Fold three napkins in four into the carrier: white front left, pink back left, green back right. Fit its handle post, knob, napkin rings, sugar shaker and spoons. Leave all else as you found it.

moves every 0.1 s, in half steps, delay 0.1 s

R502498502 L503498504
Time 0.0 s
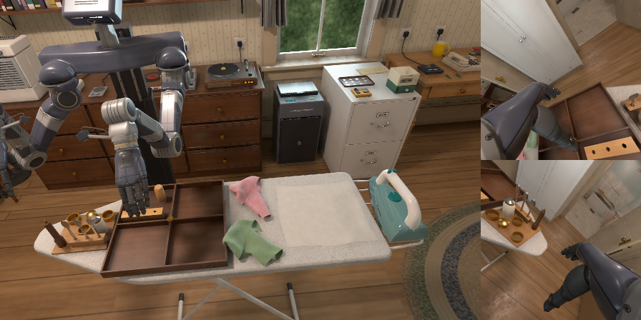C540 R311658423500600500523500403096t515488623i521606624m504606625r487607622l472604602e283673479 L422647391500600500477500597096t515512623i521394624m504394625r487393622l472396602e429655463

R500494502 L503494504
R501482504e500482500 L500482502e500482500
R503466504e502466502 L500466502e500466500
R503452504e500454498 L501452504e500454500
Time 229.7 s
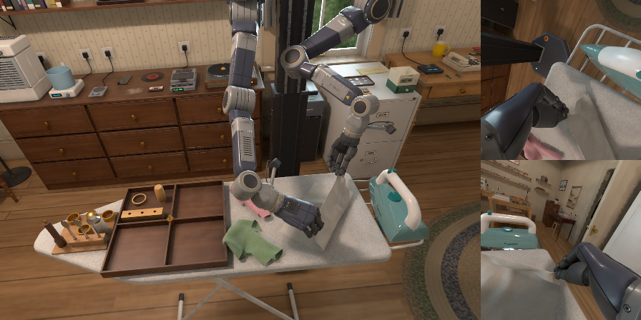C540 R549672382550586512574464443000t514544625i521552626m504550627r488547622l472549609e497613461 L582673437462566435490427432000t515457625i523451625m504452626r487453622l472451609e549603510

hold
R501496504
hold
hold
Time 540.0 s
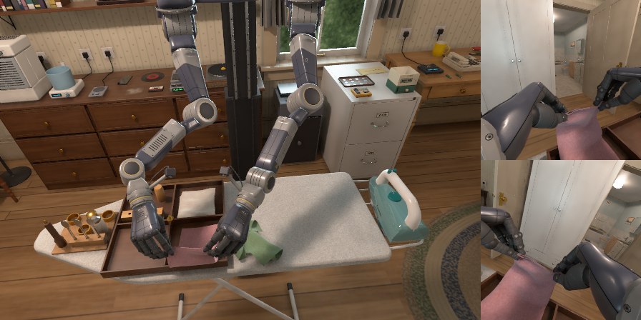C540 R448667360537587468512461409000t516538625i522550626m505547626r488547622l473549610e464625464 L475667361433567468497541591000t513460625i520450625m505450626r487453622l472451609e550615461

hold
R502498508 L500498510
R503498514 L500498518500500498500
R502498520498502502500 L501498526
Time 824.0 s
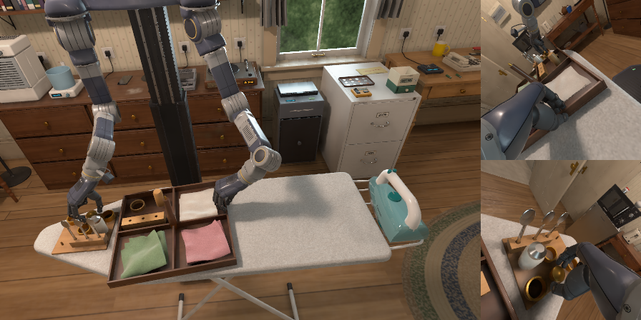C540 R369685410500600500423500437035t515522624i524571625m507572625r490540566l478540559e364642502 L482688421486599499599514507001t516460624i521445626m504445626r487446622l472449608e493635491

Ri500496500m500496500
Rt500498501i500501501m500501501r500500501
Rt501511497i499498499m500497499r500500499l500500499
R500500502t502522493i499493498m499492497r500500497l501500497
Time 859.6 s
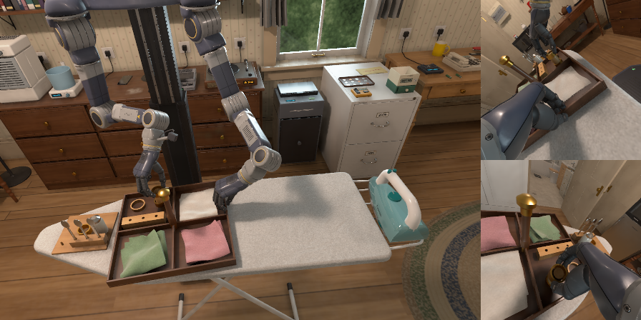C540 R424677427521597485442500419034t515522624i524572625m506571625r490543556l478541551e364642500 L482688421486599499599514507001t515460625i521445626m504445626r487446622l472449608e493635491

R496516503t500509498i500495499m500495499
R498516502t500507498m500496499
R498516502i500496499
R498514500t501507499m500497499r500500501
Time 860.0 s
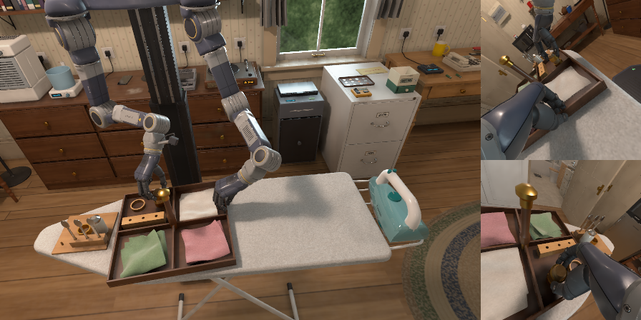C540 R423680427521597485442500419035t515522624i524571625m506571626r489543556l478541551e364642501 L482688421486599499599514507001t515460625i521445626m504445626r487446622l472449608e493635491

R498514500t501509499m500496499
R498512500t501511498i499494499m500495498
R498510502t501512497r500500499
R498506502t501511498
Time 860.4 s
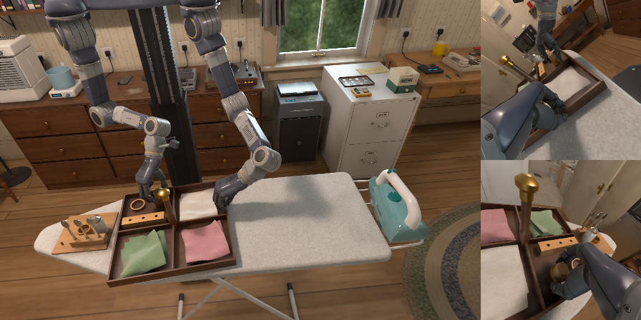C540 R423684427521597485442500419034t515522624i524571625m506571625r490543557l478541551e364642501 L482688421486599499599514507001t515460625i521445626m504445626r487446622l472449608e493635491

Rt501510498i499495499
hold
Rt501511498i499494499m500495499
hold
Rt500506499i500497499m500497499
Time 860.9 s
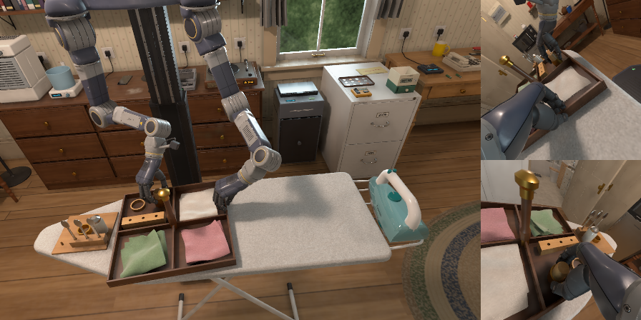C540 R423684427521597485442500419034t515522624i524572625m506571625r490543556l478541551e363642501 L482688421486599499599514507001t515460625i521445626m504445626r487446622l472449608e493635491

Rt500499500i501500500m500500499
Rt500498500i500502500m500502500
Rt500497500i500503500m500503500
Rt500497500i499504500m500504500
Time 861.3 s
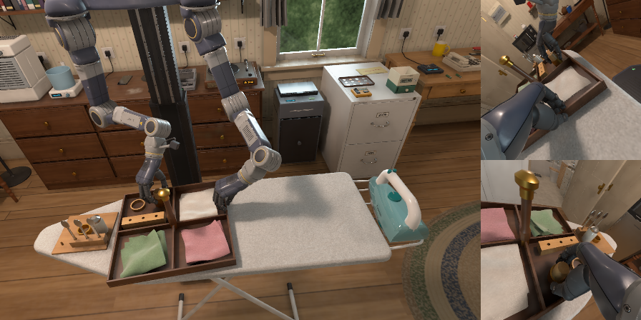C540 R423684427521597485442500419037t515520624i524572625m506572625r490543556l478541551e363642501 L482688421486599499599514507001t515460625i521445626m504445626r487446622l472449608e493635491

Rt500496500i500504500m500505500r500499502l500499502
Ri500503500m500504500r500499504l500499504
Ri500502500r500499503l500499503
Rr500499506l501499505
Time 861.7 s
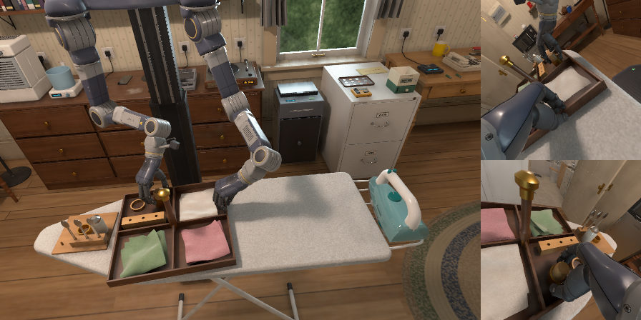C540 R423684427521597485442500419045t515517624i524577625m506577625r490542558l478540553e363642501 L482688421486599499599514507001t515460625i521445626m504445626r487446622l472449608e493635491

Rl501499504
Rr500499505l501499504
Rr500500502
Rr500500502
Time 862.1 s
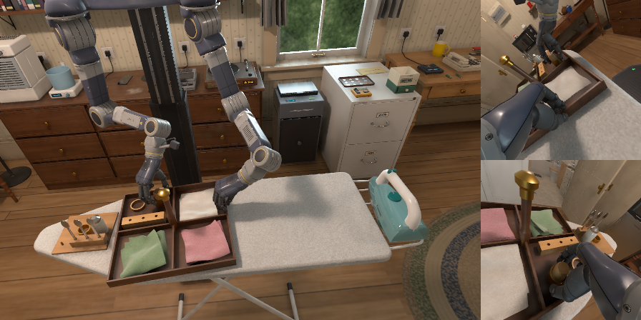C540 R423684427521597485442500419047t515516624i524578625m506578625r490541564l479539558e363642501 L482688421486599499599514507001t515460625i521445626m504445626r487446622l472449608e493635491

Rr500500501l500500501
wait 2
R498484502
R498468500
R498448500
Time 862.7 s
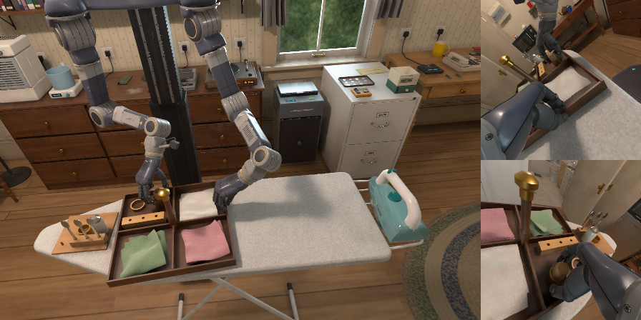C540 R423683427521597485442500419047t515516624i524578625m506578625r490541566l478539560e363642501 L482688421486599499599514507001t515460625i521445626m504445626r487446622l472449608e493635491

R494436501
R488446500500502500500
R479464496500506500500
R464478493500508500500
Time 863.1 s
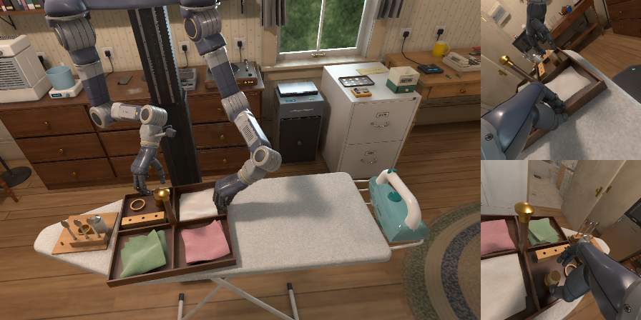C540 R422671426521597485441500419047t515516624i524578625m506578625r490541566l478539560e365642500 L482688421486599499599514507001t515460625i521445626m504445626r487446622l472449608e493635491

R451488489500510500500
R438492486500512500500
R429494481498512500500
R423496481498512500500
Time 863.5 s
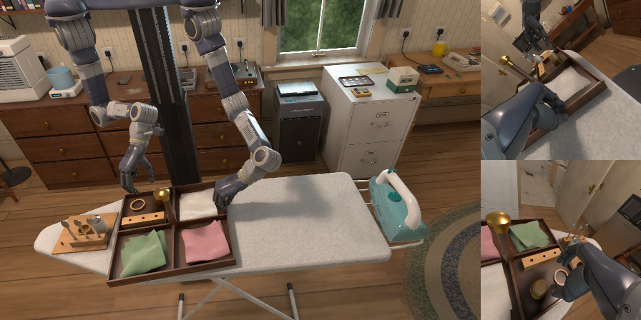C540 R412668423520597484435500424047t515516624i524578625m506578625r490541566l478539560e363642502 L482688421486599499599514507001t515460625i521445626m504445626r487446622l472449608e493635491

R418496479500512500500
R420498479500512500500
R425500480500512500500
R427500480500514500500
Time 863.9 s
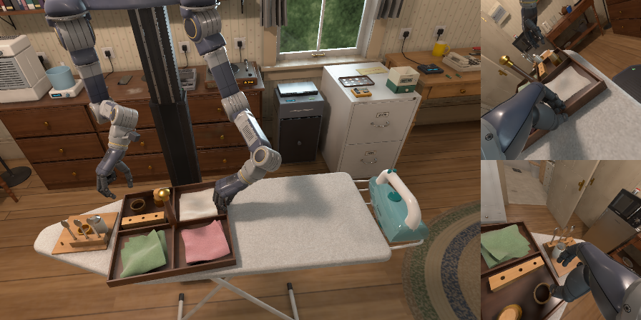C540 R395667418518597482429500430047t515516624i524578625m506578625r490541566l478539560e360642507 L482688421486599499599514507001t515460625i521445626m504445626r487446622l472449608e493635491

R426500476498514500500
R424502474498512500500
R423504472500512500500
R429506471500514500500
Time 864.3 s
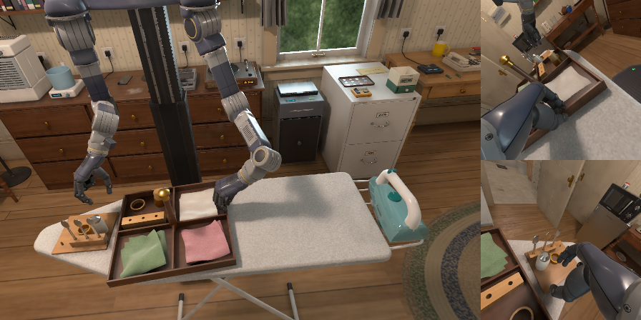C540 R379668412516597480422500437047t515516624i524578625m506578625r490541566l478539560e361642509 L482688421486599499599514507001t515460625i521445626m504445626r487446622l472449608e493635491

R441506471500514500500
R462510475498510500500
R479518478498508500500
R489534476
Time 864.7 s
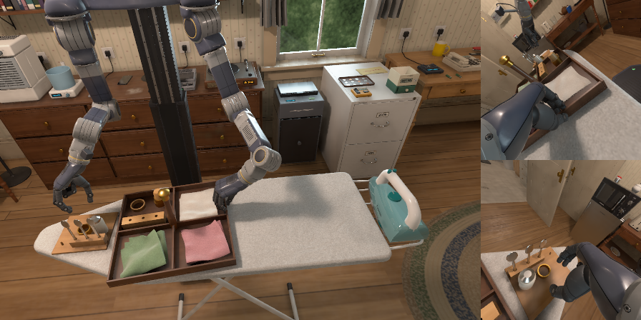C540 R367670406515597479417500444047t515516624i524578625m506578625r490541566l478539560e363642506 L482688421486599499599514507001t515460625i521445626m504445626r487446622l472449608e493635491

R497550476
R502552479
R503540483
R500522492
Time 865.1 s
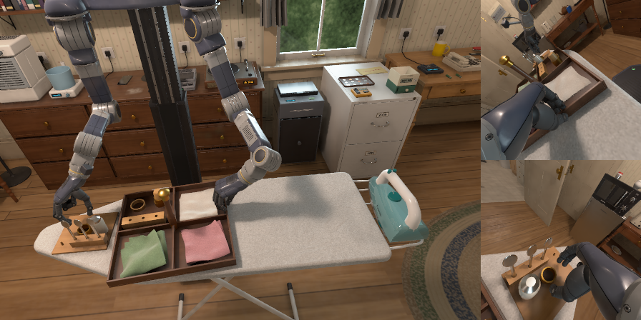C540 R366679400514597478416500446047t515516624i524578625m506578625r490541566l478539560e364642503 L482688421486599499599514507001t515460625i521445626m504445626r487446622l472449608e493635491

hold
R498498502500500500500
hold
R500500502
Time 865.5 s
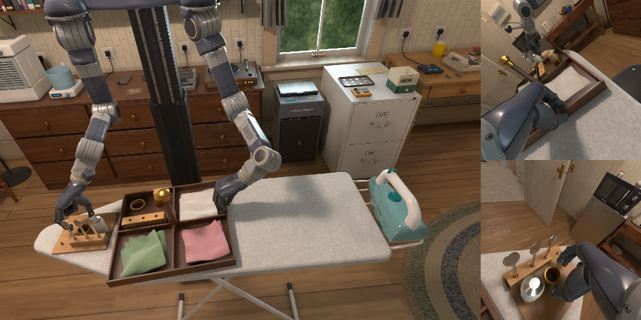C540 R366682399514597478416500446047t515516624i524578625m506578625r490541566l478539560e364642502 L482688421486599499599514507001t515460625i521445626m504445626r487446622l472449608e493635491

R502502500
R502504498
R501508496
R501512496
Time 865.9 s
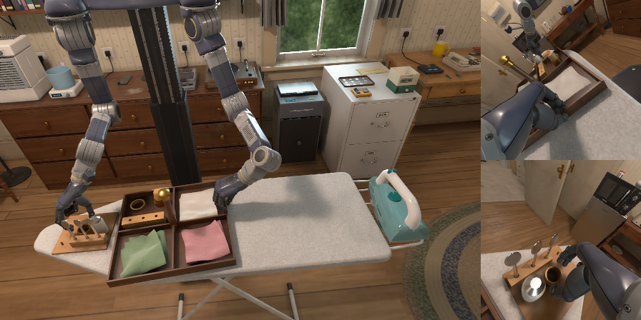C540 R366683398514597478416500446047t515516624i524578625m506578625r490541566l478539560e365642501 L482688421486599499599514507001t515460625i521445626m504445626r487446622l472449608e493635491

R500514498
R498514502
R498514502
R498514502
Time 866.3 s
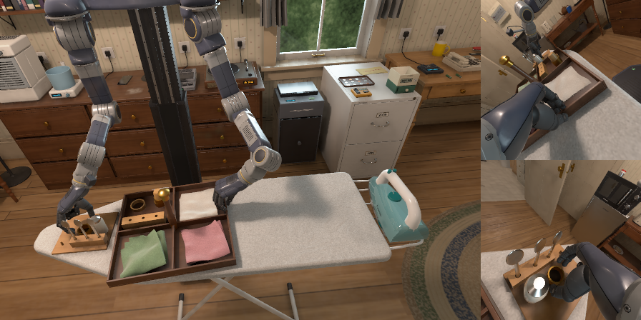C540 R367686398514597478416500446047t515516624i524578625m506578625r490541566l478539560e365642501 L482688421486599499599514507001t515460625i521445626m504445626r487446622l472449608e493635491

R498512502
R498508502
R498504502
Lt500481492
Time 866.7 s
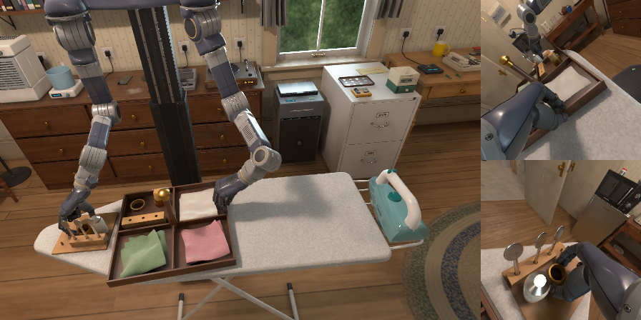C540 R367688398514597478416500446047t515516624i524578625m506578625r490541566l478539560e365642501 L482688421486599499599514507001t515460625i521445626m504445626r487446622l472449608e493635491

hold
hold
Rt500505500i500496500m500495500
hold
Ri500496500
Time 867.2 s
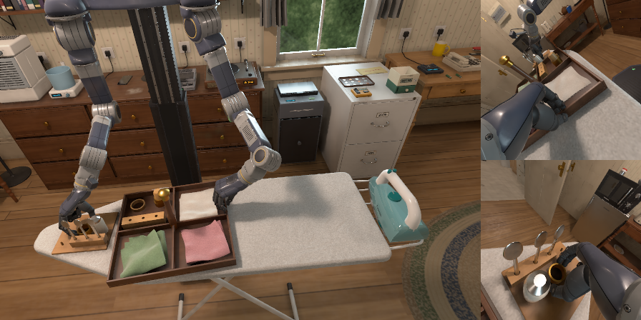C540 R366689398514597478416500446043t515518624i524576625m506576625r490541566l478539560e365642501 L482688421486599499599514507001t515461624i521445626m504445626r487446622l472449608e493635491

Rt500504500i500496500m500496500
Rt500502500i500499500m500499500
Rt501510498i500496499m500496499r500500498l501500498
Rt502518496i499492499m500493498r500500497
Rt502521495i499490498m500491497l501500497
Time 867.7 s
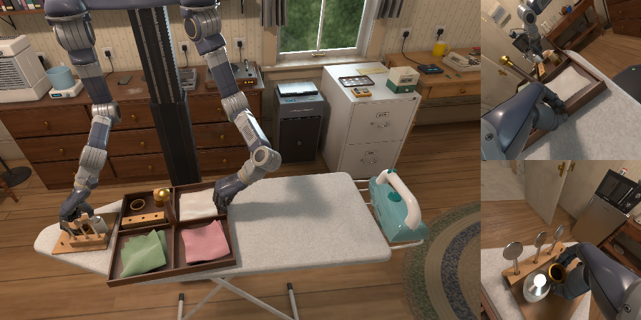C540 R366689398514597478416500446036t515522624i524573625m506572625r490541566l479539559e365642501 L482688421486599499599514507001t515461624i521445626m504445626r487446622l472449608e493635491

Ri499488498m500490497r500500497l501500497
Rt501517496r500500497
Rt501515496i499489498m500492498l501501497
Rt501508498i499494499m500496499r500500497
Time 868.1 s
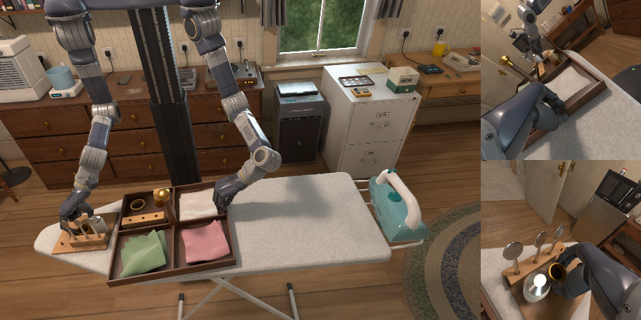C540 R366689398514597478416500446032t515524624i524573625m506570625r490540562l479539556e365642501 L482688421486599499599514507001t515461624i521445626m504445626r487446622l472449608e493635491

Rt501507499i499495500m500497500l500500498
Rt501506499i499496499m500498499r500501497l500500498
Rl500501498
Rt501506499i499496499m500498499l500501499
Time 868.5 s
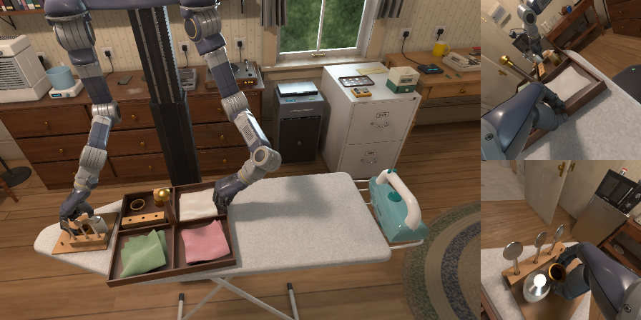C540 R366689398514597478416500446034t515522624i524572626m506570625r490540559l479539553e365642501 L482688421486599499599514507001t515461624i521445626m504445626r487446622l472449608e493635491

Rr499502499l500501500
Rt501507499l500501500
Rt501508499
R496490503l500501499
R493478507r500500499
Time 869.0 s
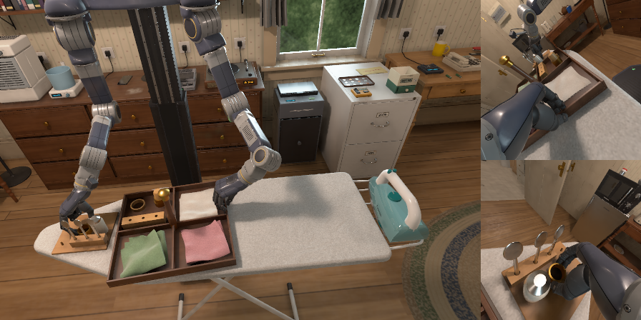C540 R366689398514597478416500446034t515522624i524573625m506570625r490543557l478541552e365642501 L482688421486599499599514507001t515461624i521445626m504445626r487446622l472449608e493635491

R491464518t501507499
R492450532
R498444541
R504448550
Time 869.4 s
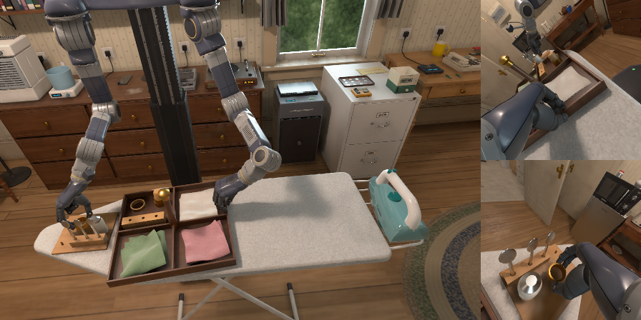C540 R365681401514597478416500446034t515523624i524573625m506570625r490543556l478542551e364642504 L482688421486599499599514507001t515461624i521445626m504445626r487446622l472449608e493635491

R511458547500498500500
R521470535500494500500t501509498i499494499m500496499
R533480524500490500500
R547484521500488500500t501510498i500493499
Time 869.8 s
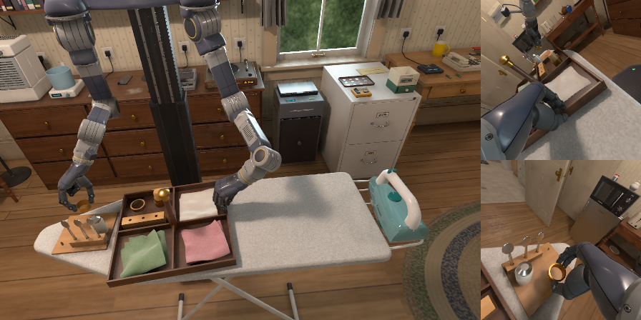C540 R368672411514596478417500444034t515523624i524573625m506570625r490543556l478542551e361641511 L482688421486599499599514507001t515461624i521445626m504445626r487446622l472449608e493635491

R562486522502486500500 Lt502480492i499515494m500503498
R570488523502484500500t501506499i500495499m500497500
R572490522500484500500
R571494521500486500500m500498500r500500501l500500501
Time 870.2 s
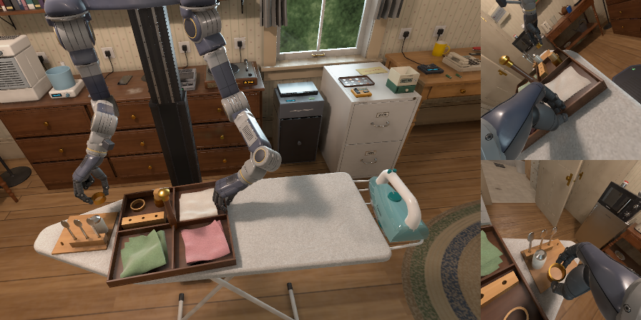C540 R381669415516597480423500436034t515523624i524572625m506570625r490543556l478542551e359641511 L482688421486599499599514507001t515461624i521445626m504445625r487446622l472449608e493635491

R569496519500486500500
R565496520500486498500t501506499l501499501
R563496520500486498500r500500501l501499501
R565498518500486500500i499496499
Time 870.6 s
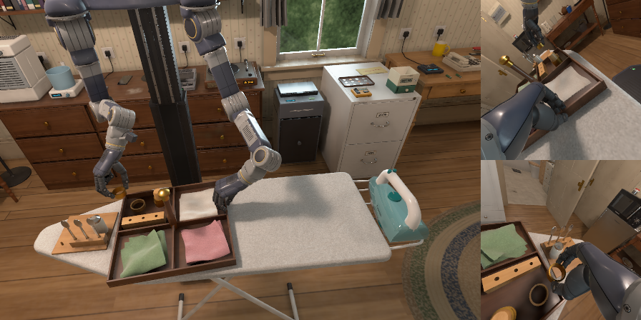C540 R396668420519597482430500428034t515522624i524572625m506570625r490542557l478542552e359642509 L482688421486599499599514507001t515461624i521445626m504445625r487446622l472449608e493635491

R565498518500488500500
R563498518500488500500
R560502517502488500500
R558506517502490498500
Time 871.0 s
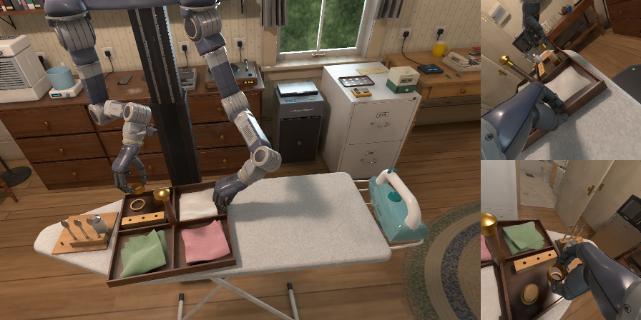C540 R411668424520597483438499422034t515522624i524572625m506570625r490542558l478541553e361642504 L482688421486599499599514507001t515460624i521445626m504445625r487446622l472449608e493635491

R550512515500494498500
R535518511
R520516506
hold
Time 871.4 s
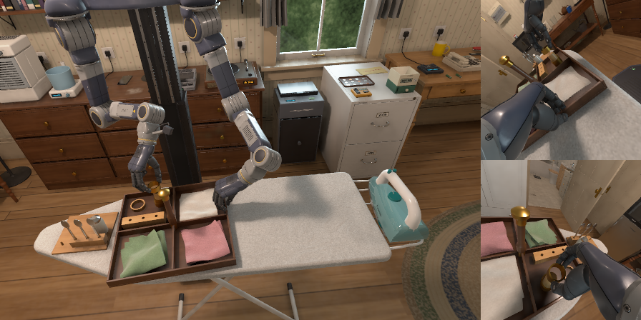C540 R422670427521597485442500419034t515522624i524572625m506570625r490542558l478541553e364642500 L482688421486599499599514507001t515460624i521445626m504445625r487446622l472449608e493635491

hold
hold
hold
R496500503
R497504505
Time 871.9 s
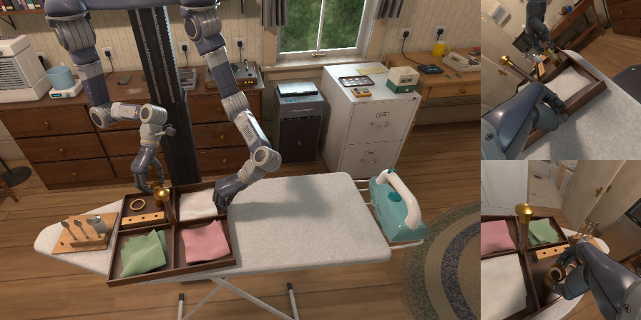C540 R423671427521597485442500419034t515522624i524572625m506570625r490542558l478541553e364642500 L482688421486599499599514507001t515460624i521445626m504445625r487446622l472449608e493635491

R497508505
R496510503
R496510503
R496512503
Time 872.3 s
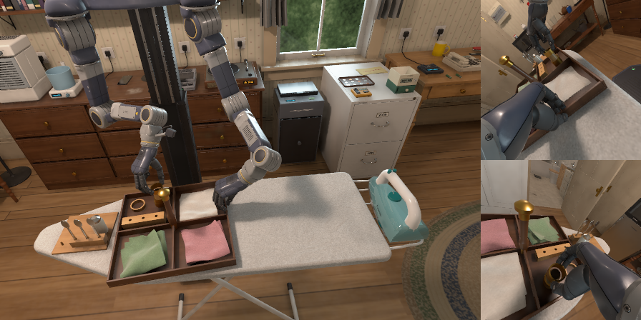C540 R423673427521597485442500419034t515522624i524572625m506570625r490542558l478541553e364642500 L482688421486599499599514507001t515460624i521445626m504445625r487446622l472449608e493635491

R496512503
R498512502
R498510502
R498510502
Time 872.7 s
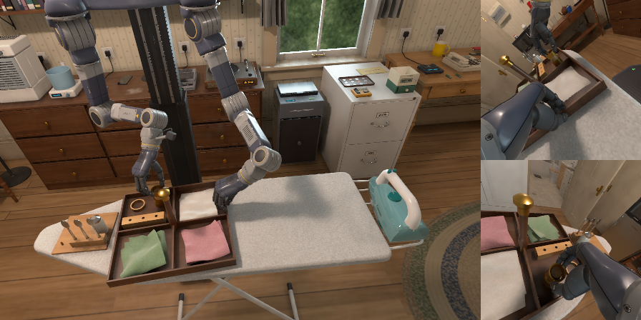C540 R422676427521597485442500419034t515522624i524572625m506570625r490542558l478541553e363642501 L482688421486599499599514507001t515460624i521445626m504445625r487446622l472449608e493635491

R498512500
R498510500
R498508502
R498506502
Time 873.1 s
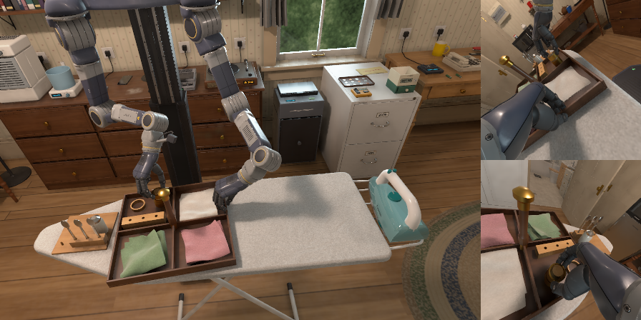C540 R422679427521597485442500419034t515522624i524572625m506570625r490542558l478541553e363642501 L482688421486599499599514507001t515460624i521445626m504445625r487446622l472449608e493635491

hold
hold
hold
R498502502
hold
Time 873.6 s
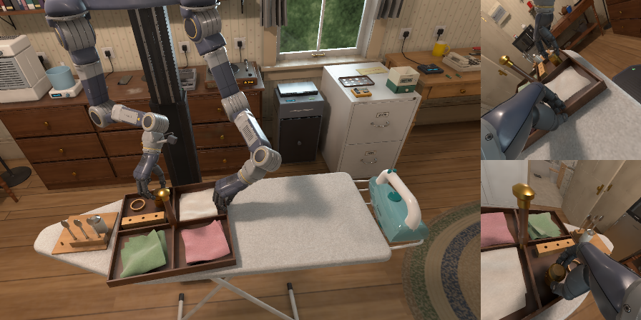C540 R422680427521597485442500419034t515522624i524572625m506570625r490542558l478541553e363642501 L482688421486599499599514507001t515460624i521445626m504445625r487446622l472449608e493635491

R498502502t501507499m500497499r500500499
hold
hold
hold
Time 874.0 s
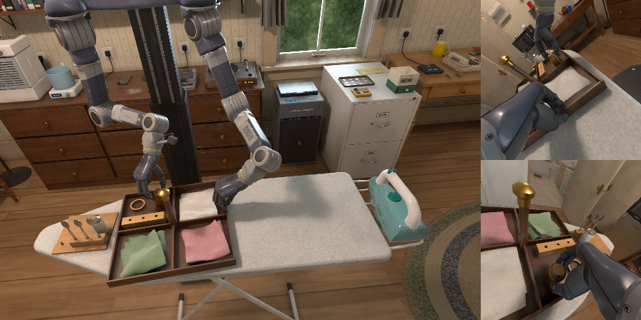C540 R422680427521597485442500419034t515522624i524572625m506570625r490542558l478541553e363642502 L482688421486599499599514507001t515460624i521445626m504445625r487446622l472449608e493635491

hold
R496500503l500500499
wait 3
Rt500504500i500498500m500499500
Rt499500500i500500501m500500501 Lm500503499r500502499
Rt500498500i500502500m500502500
Rt500497500i500503500m500503500
Rt500496499i500504499m500504499
Rt500493500i500508500m500509500r500500502l500500502
Rt500493500i500505500m500508500l500500503
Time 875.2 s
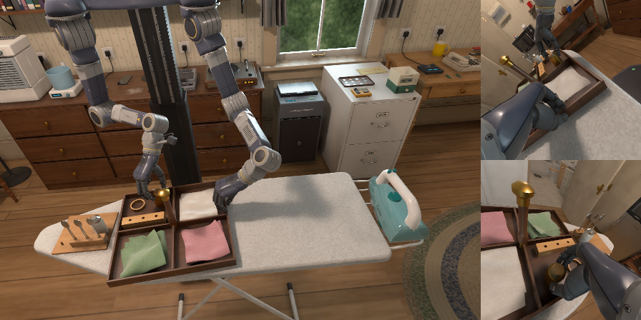C540 R422680428521597485442500419040t515519624i524576625m506573625r490542557l478541552e362642502 L482688421486599499599514507001t515460624i521445626m504445625r486446622l472449608e493635491

Rm500506500r500498506l500499503
Ri500501500m500503500l501498503
Rr500500504l501498503
Rr500500502l501499503
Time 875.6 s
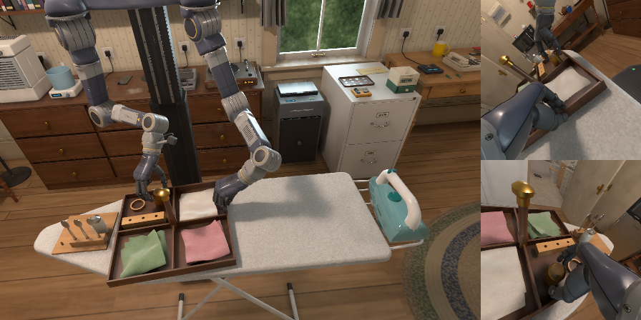C540 R422680428521597485442500419053t515512624i524581625m506581625r490540562l478540555e362642502 L482688421486599499599514507001t515460624i521445626m504445625r486446622l472449608e493635491

Rr500500502
Rl500500502
Rr500500502
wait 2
R498486500
R498468500
